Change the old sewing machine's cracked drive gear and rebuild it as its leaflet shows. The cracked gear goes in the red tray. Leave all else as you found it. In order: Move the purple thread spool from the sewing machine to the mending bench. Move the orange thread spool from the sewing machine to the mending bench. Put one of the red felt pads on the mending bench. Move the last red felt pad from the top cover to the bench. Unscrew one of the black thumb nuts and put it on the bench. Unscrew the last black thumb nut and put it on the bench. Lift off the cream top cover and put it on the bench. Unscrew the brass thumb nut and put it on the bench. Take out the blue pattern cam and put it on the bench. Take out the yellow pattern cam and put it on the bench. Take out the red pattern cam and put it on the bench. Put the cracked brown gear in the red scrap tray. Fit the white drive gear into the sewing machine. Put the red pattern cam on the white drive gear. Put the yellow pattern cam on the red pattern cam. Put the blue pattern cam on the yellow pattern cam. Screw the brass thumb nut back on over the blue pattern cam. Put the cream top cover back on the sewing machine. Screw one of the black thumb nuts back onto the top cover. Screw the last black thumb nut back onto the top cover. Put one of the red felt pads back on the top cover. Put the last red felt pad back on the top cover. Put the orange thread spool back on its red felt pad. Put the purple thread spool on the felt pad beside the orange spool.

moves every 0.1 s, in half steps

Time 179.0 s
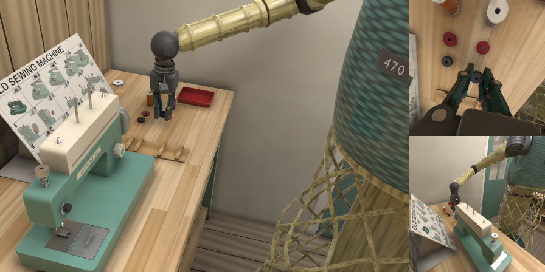C535 R481661506500600500598500479022e589565542

R501540498
R500530500
R502514501
hold
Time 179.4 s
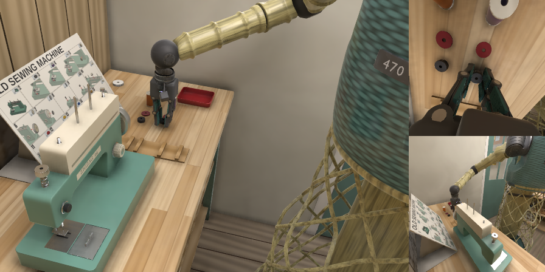C535 R481666506500600500598500479022e588568542

hold
hold
R499504497
R499508497
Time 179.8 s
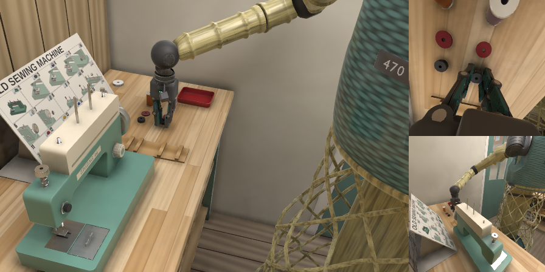C535 R481667506500600500598500479022e588568542

R500508500e498508495
R500508500
R501508498
R500506496
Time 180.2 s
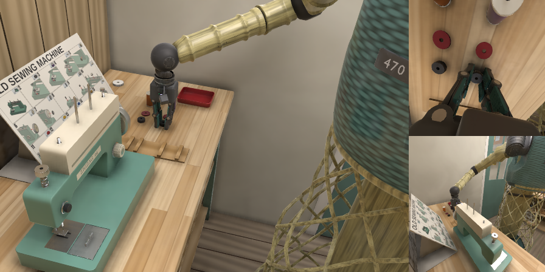C535 R481669506500600500598500479022e588569541

hold
hold
hold
R500500500500500500516
hold
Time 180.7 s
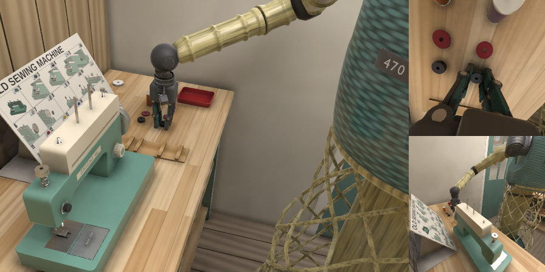C535 R480669506500600500598500479033e588570541

hold
hold
hold
hold
R501482498
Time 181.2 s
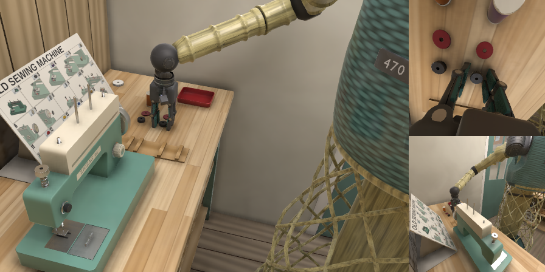C535 R480669506500600500598500479038e588570541

R500464500e507486505
R502448501
R502440501e510480508
R499436497
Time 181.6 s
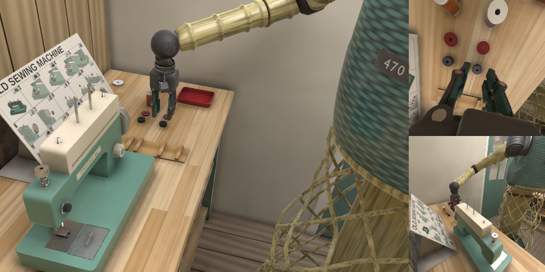C535 R480657506499600500598501479038e590566542

R498436495499500497503e503482508
R493434491
R488434482500500500506
R481430471e480488507
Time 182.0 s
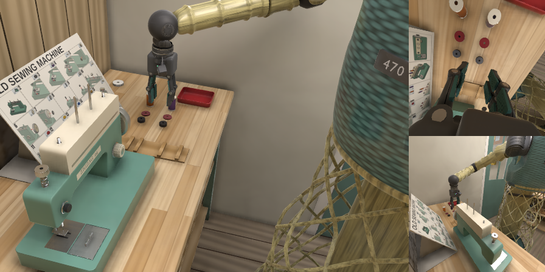C535 R478642503499600500598500479046e590561544

R475424460501500498507
R471420454e458490507
R469418453500500500505
R471418454
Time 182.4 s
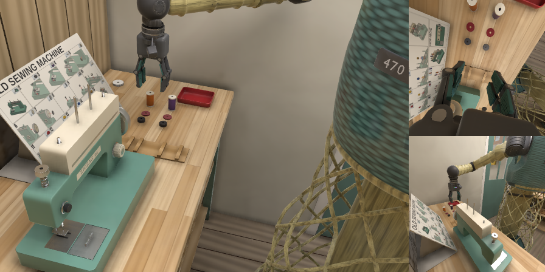C535 R472624493499600500598501479060e582559546

R472418452500500500506e446490507
R473416455
R473414455499500497506
R474416451
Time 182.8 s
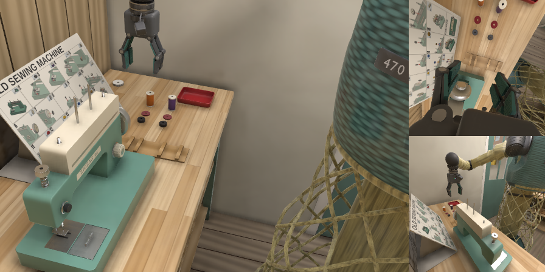C535 R466605483500600500598500479074e570556547

R472418446500500500506e428484502
R470426441
R466436433
R464450421
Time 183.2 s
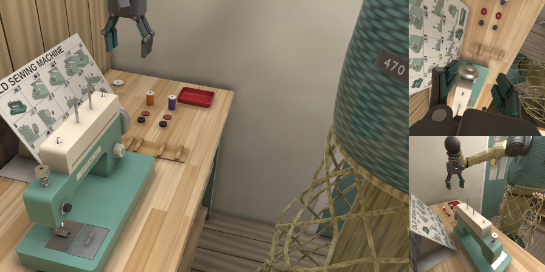C535 R459590469500600501598501479081e552550547

R467464414
R470476408
R471490405
R471496405
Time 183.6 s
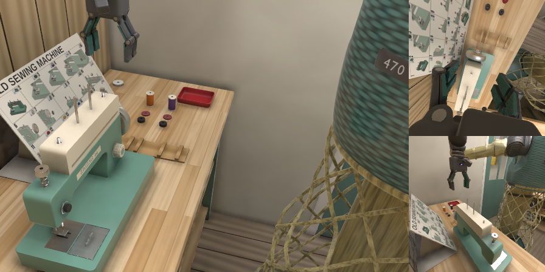C535 R453586449500600501598500479081e528536545

R471498405
R473500405
R474500408
R477500418
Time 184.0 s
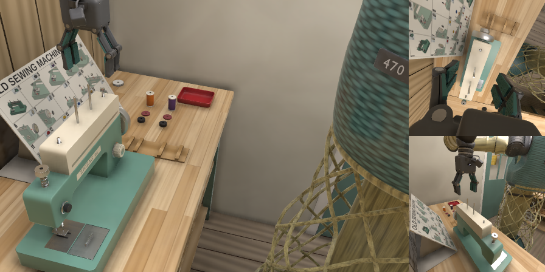C535 R447586429500600501598500479081e505516535

R479502429
R483512446
R489524463
R495536481
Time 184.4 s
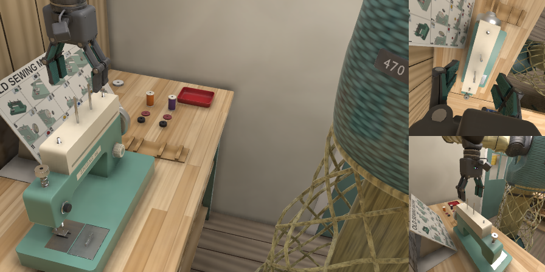C535 R444589418500600501598500479081e491505525

R497542492
R501546498
R503544499
R501536498
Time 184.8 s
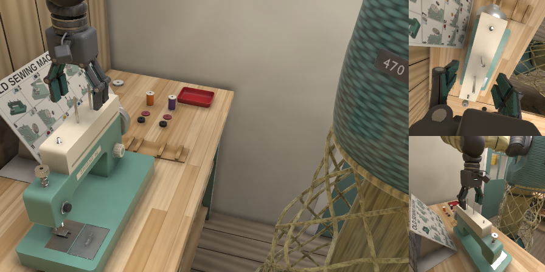C535 R444599418500600501598500479081e488504523

R501526498
R503514499
hold
hold
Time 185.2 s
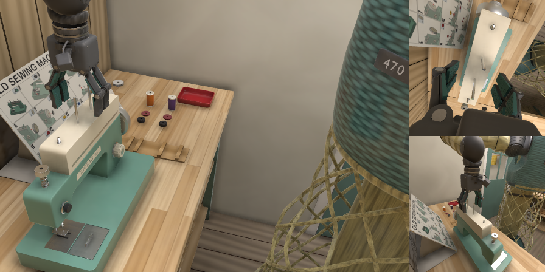C535 R444602417500600500598500479082e487504522

hold
R501510498500502500503
R501522498500502500496
R501526498
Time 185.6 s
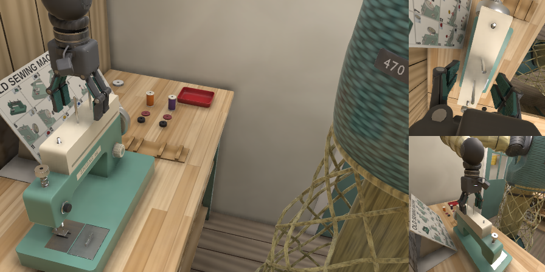C535 R444605417500600500598500478076e487504521

R503526499500500500495
R503526499
R503524499
R501520498
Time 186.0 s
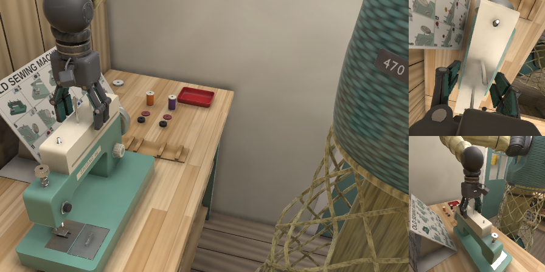C535 R444611417500600500598500478075e485504520

R501518498
hold
R502502501500500500503
R500498500500500500472
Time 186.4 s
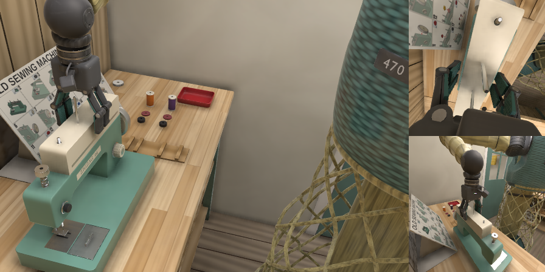C535 R444613417500600500598500478078e484505519

hold
R501498498
hold
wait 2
R501496498
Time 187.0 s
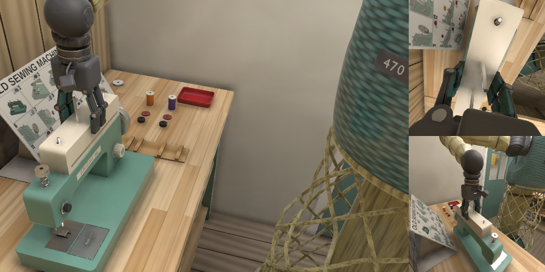C535 R444613417500600500598500478058e484505519

R500490500
R502486501
R503484499
R501484498
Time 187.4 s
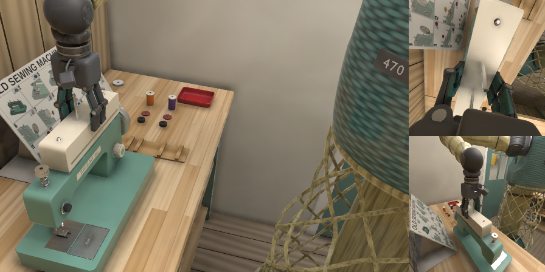C535 R444611418500600500598500478058e485505520

R501484498
R501488498
hold
hold
